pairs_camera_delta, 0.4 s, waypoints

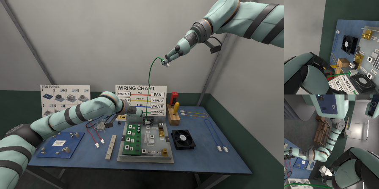R 89 -121 350, -58 33 75, -59 46 -66, 4, tips 13 28 104, 13 51 105, 5 38 53. L -25 112 507, 6 37 93, -100 -2 8, 33, tips 13 -8 105, 13 -71 105, 5 -36 62. Base. Camera 643, 0 -82 -57

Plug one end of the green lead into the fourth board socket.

R: position x=+1 y=+0 z=+0 rotation rx=+0.0 ry=+0.0 rz=+0.0 grip=-4 thumb thumb_x=+1 thumb_y=+18 thumb_z=-6 index index_x=+3 index_y=-19 index_z=-8 middle middle_x=+0 middle_y=+0 middle_z=+0 | L: position x=+44 y=+35 z=+38 rotation rx=-0.3 ry=+3.3 rz=+0.9 grip=+1 thumb thumb_x=+0 thumb_y=+0 thumb_z=+0 index index_x=+0 index_y=+0 index_z=+0 middle middle_x=+0 middle_y=+0 middle_z=-1 | base forward=+0 left=+0 turn_left=+0.0
